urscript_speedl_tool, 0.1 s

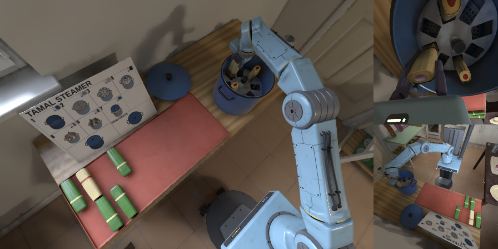R 293 623 545, 13 98 11, 53 3 -84, 42. Base. Camera 1655, 8 93 37, 100 -8 0

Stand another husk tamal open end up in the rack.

speedl(in_tool([-0.004, 0.001, 0.026, 0.00, 0.00, 0.00]), a=5)
rq_move(138)
set_base([0.000, 0.000, 0.00])
